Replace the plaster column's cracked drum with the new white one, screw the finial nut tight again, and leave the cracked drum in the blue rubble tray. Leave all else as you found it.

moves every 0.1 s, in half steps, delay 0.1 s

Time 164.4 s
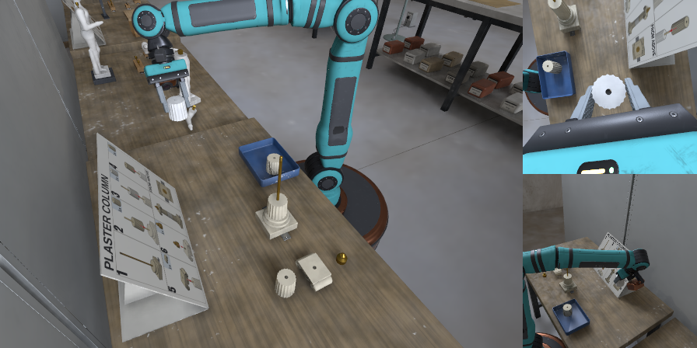C543 R448618441523588459413500451052

R588474439500496500500
R586474439498496499500
R585472438498496499500
R587472440500494500500
R587474440
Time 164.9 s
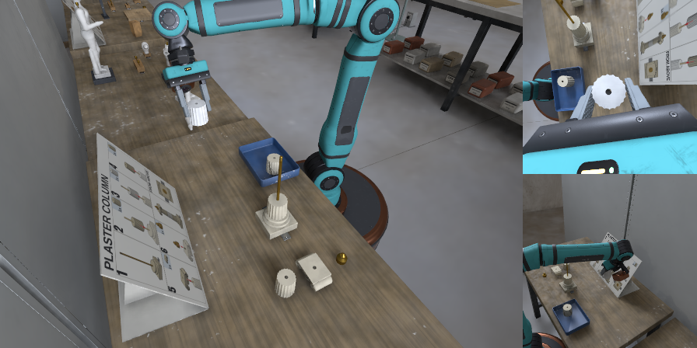C543 R466613428524588460414500448052

R589476442500496500500
R589476440498496499500
R588476440498496499500
R586476439498496499500
R587476440498496499500
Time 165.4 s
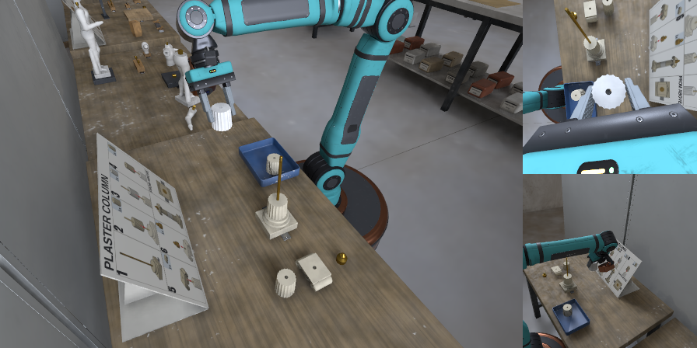C543 R484609416526589461416500445052

R584476441498496499500
R583478444499496502500
R576480445
R569484448500498500500
R561490450498498499500
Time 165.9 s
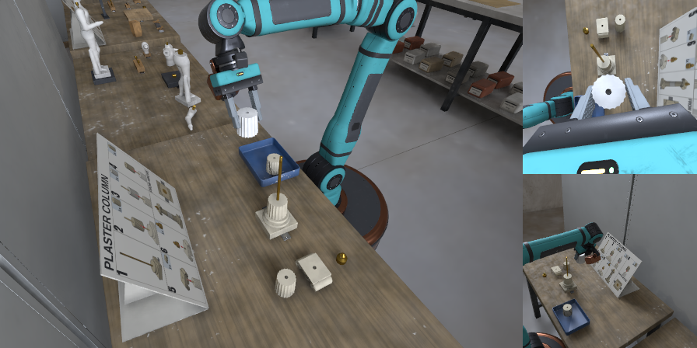C543 R501605404526589462418500443052

R557494452
R555496456
R553498456
R549500458
R545504463
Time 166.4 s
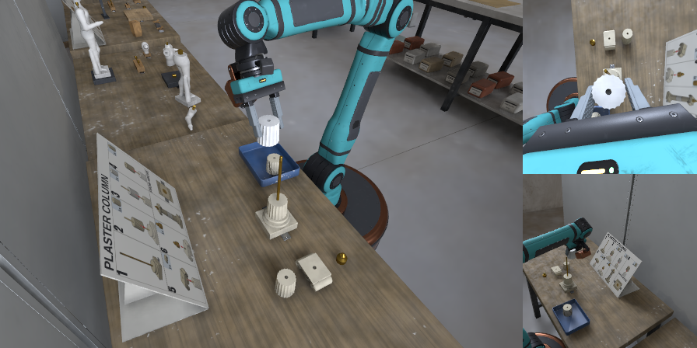C543 R513604394527589462418500443052

R536506469
R529510479
R518514488
R511516495
R504514501
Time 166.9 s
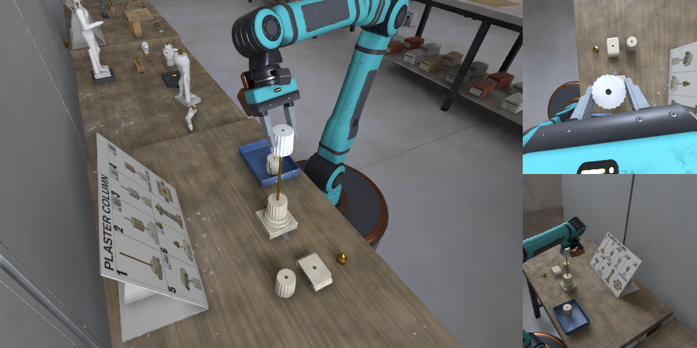C543 R519607388527588462418500443052

R503512502
R500508503
R500504503
hold
hold
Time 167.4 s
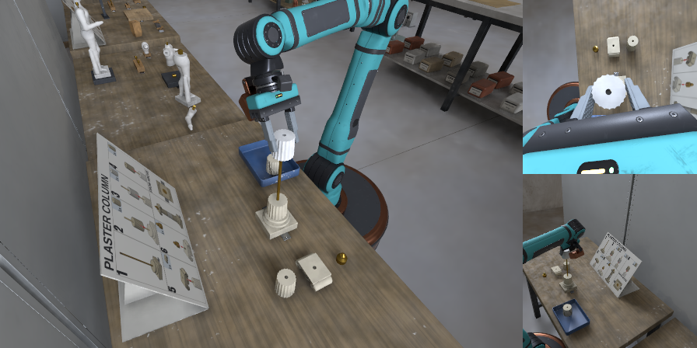C543 R519609388527588462418500443052

R502498501
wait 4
R500498503
hold
R500500503
R500498503
hold
hold
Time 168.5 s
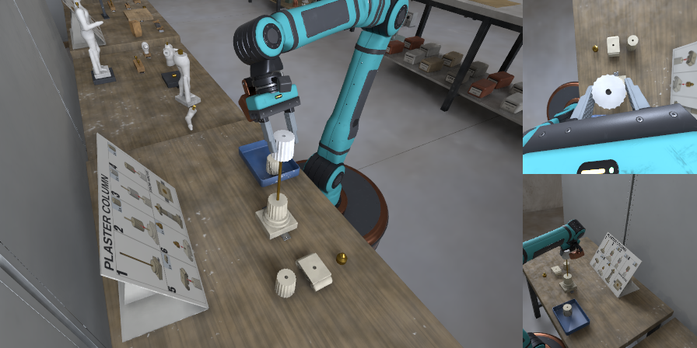C543 R519609388527588462418500443052

R502498501
R500498500
R500498497
R500498497
R500498497
R500498500
hold
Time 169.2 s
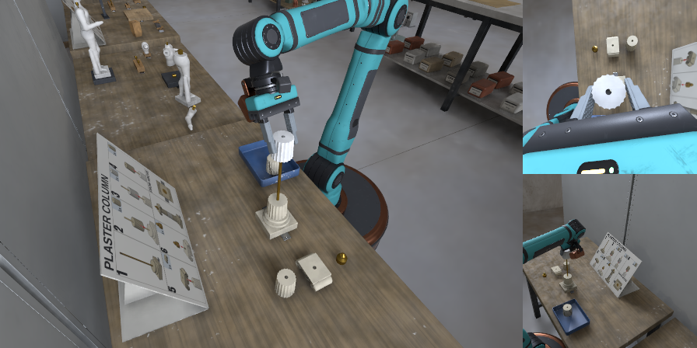C543 R519610387527588462418500443052

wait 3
R500500503
hold
R502502501
hold
R502502501
hold
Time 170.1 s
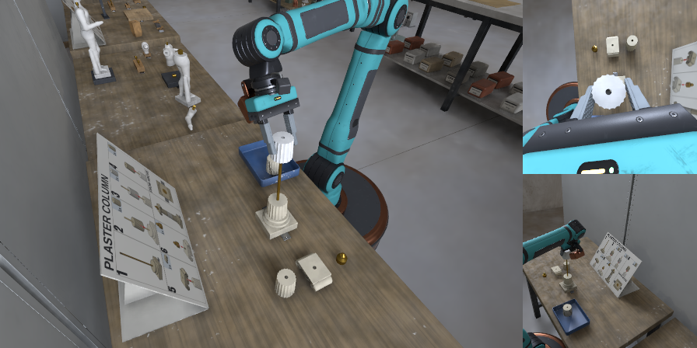C543 R519610387527588462418500443052

hold
R502502501
R502504501
R502504501
R500504503
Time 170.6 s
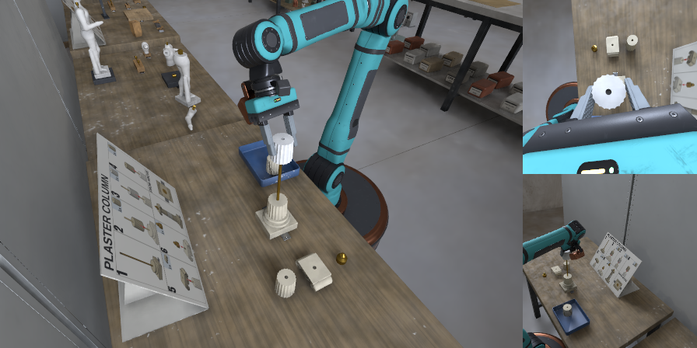C543 R519611387527588462418500443052

R500504503
R500504503
R502506501
R502508501
R502512501
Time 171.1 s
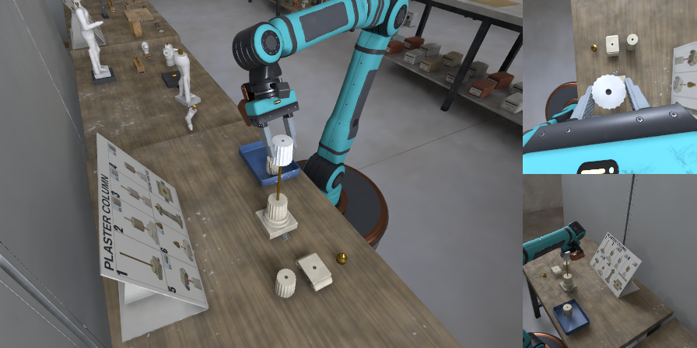C543 R519613387527588462418500443052

R502512501
R502512501
R503512502
R503512502
R502512501
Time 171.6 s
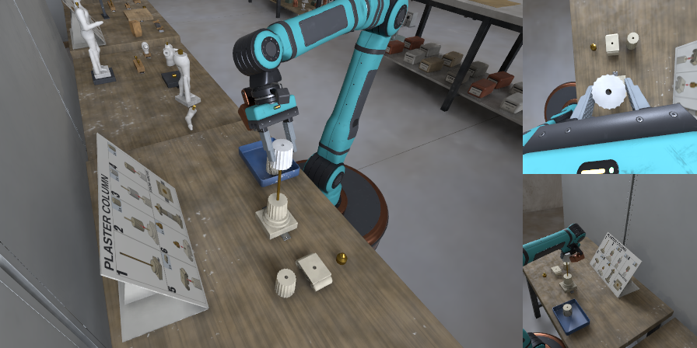C543 R519616387527588462418500443052

hold
hold
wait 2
R502500501
R502506501
R502510501
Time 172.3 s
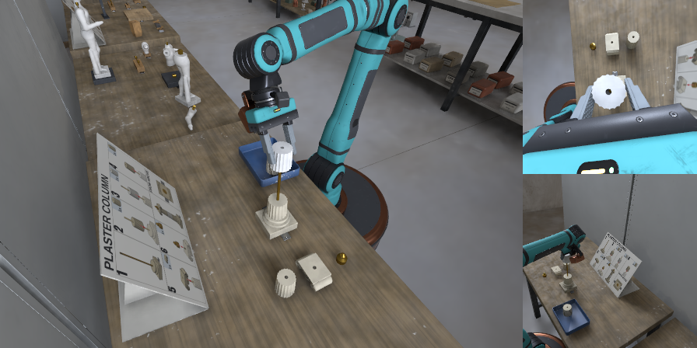C543 R519618387527588462418500443052

R500512503
R499512502
R499514502
R502514501
R502512501
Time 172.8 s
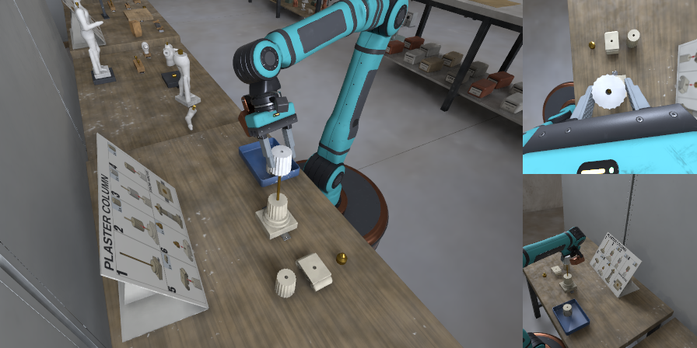C543 R518621387527588462418500443052

R502512501
R502512501
R502512501
R502512501
R502512501
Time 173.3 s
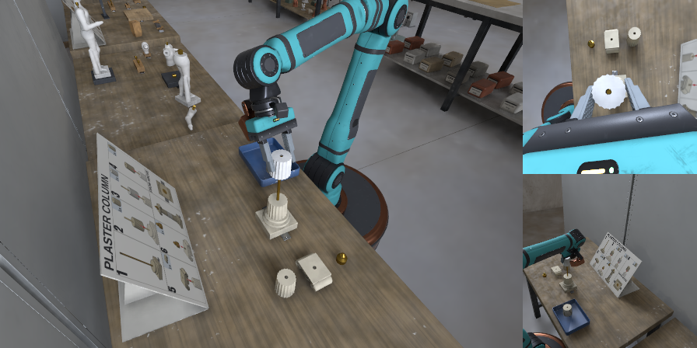C543 R519624387527588462418500443052

R502514501
R502514501
R502514501
R502512501
R502512501
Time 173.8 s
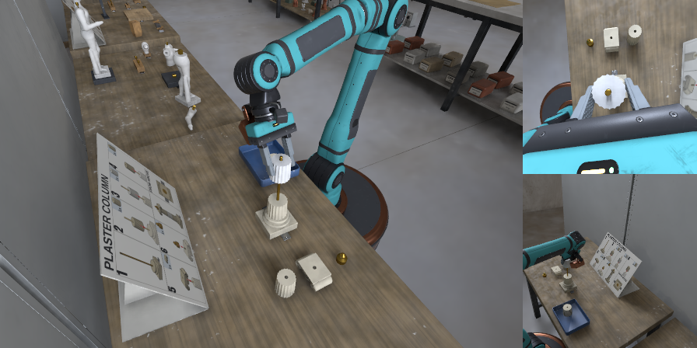C543 R519627387527588462418500443052

R502512501
R502512501
R502512501
R500512503
R500512503
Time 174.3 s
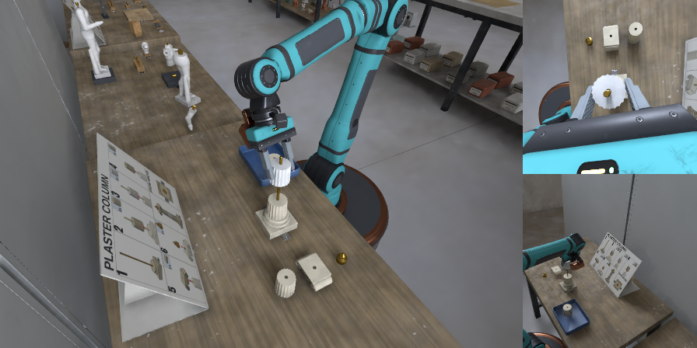C543 R519630387527588462418500443052

R500512503
R502512501
R502514501
R502514501
R500512503
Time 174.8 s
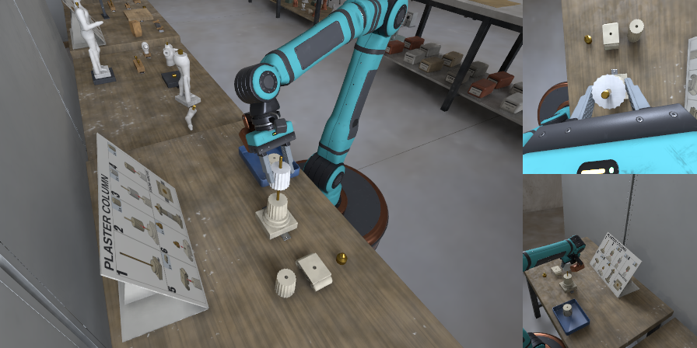C543 R519634387527588462418500443052

R500512503
R500512503
R502514501
R502514501
R502512501
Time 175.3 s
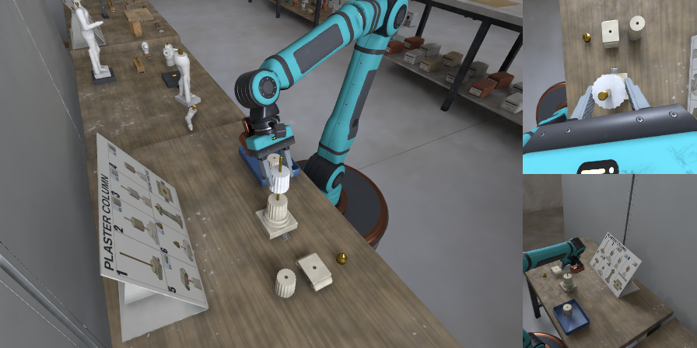C543 R519637388527588462418500443052

R502512501
R502512501
R502512501
R500512503
R500512503
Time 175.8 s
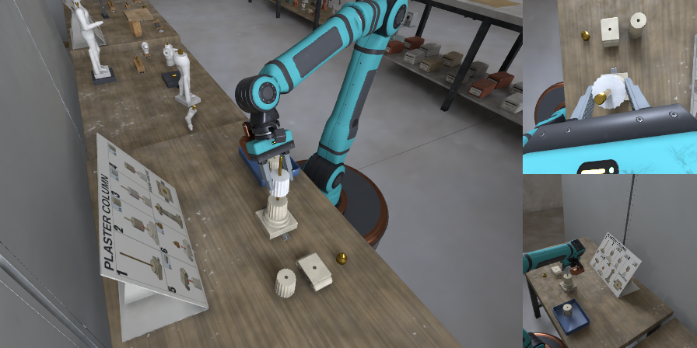C543 R519640387527588462418500443052

R500514503
R500514500
R500514500
R502512501
R502512501
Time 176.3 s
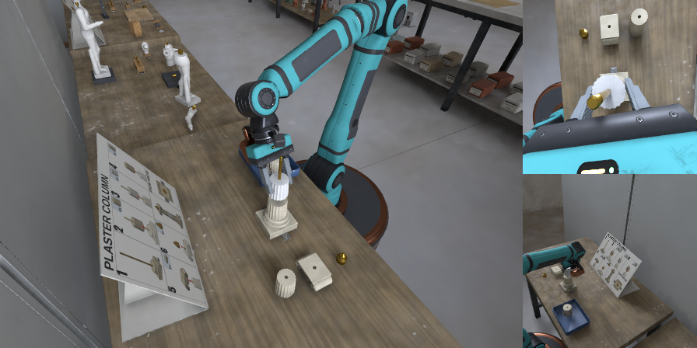C543 R518643387527588462418500443052

R502512501
R502512501
R500512503
R502510504
R502508501
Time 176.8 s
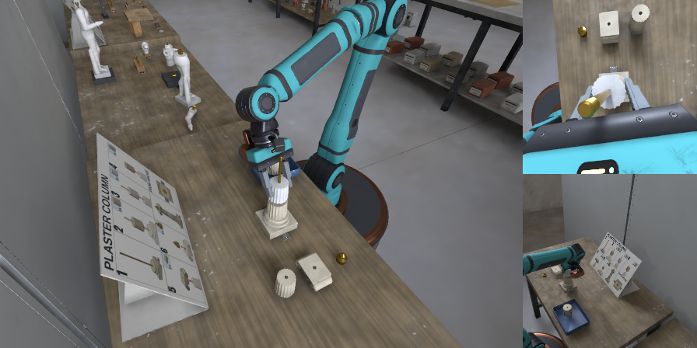C543 R519646388527588462418500443052

R502506501
R502504501
R500504503
R500504503
R502504501
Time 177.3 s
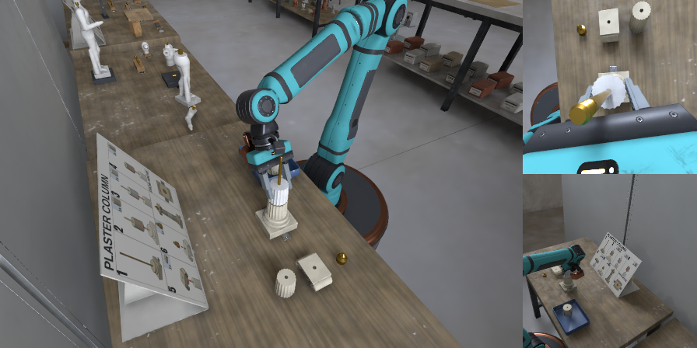C543 R519648388527588462418500443052

R502504501
R502504501
R502506501
hold
R502506501
